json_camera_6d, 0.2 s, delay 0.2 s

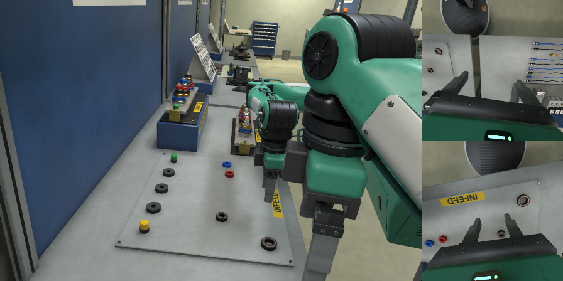R 147 131 828, -6 91 41, -8 40 -91, 55. L 116 114 368, -6 91 41, -23 38 -89, 110. Camera 537, 7 -91 -40
{"right": {"position": [0.147, 0.131, 0.828], "rotation": [0.995, 0.088, -0.050, -0.081, 0.405, -0.911], "gripper": 0.055}, "left": {"position": [0.116, 0.114, 0.368], "rotation": [0.970, 0.153, -0.190, -0.235, 0.382, -0.894], "gripper": 0.110}}

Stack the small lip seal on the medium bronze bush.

{"right": {"position": [0.145, 0.196, 0.761], "rotation": [0.995, 0.087, -0.049, -0.079, 0.399, -0.913], "gripper": 0.055}, "left": {"position": [0.116, 0.114, 0.368], "rotation": [0.970, 0.153, -0.190, -0.235, 0.382, -0.893], "gripper": 0.110}}
